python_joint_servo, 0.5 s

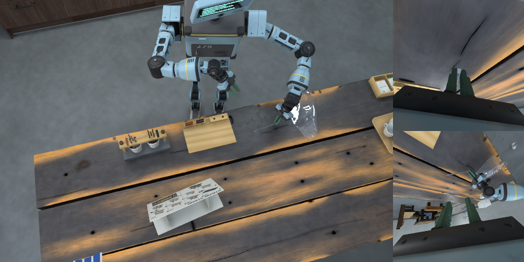R joints 116 15 -81 101 81 -58 27, 466 127 1163, 30 64 -71, -91 42 0, 32. L joints 63 71 -64 93 85 -51 -41, 493 421 843, 31 -27 -91, 83 55 12, 9. Torso joints 470. Base. Camera 1390 -88 2741, -40 0 -92, -1 100 0
right.servo_j([2.022, 0.254, -1.417, 1.771, 1.409, -1.018, 0.479])
right.gripper.move(0.032)
left.servo_j([1.104, 1.234, -1.117, 1.627, 1.489, -0.898, -0.722])
left.gripper.move(0.009)
torso.move(0.470)
base.move(0.000, 0.000, 0.000)

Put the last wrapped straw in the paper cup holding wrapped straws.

left.servo_j([0.986, 1.315, -1.125, 1.907, 1.283, -0.462, -0.310])
left.gripper.move(0.006)
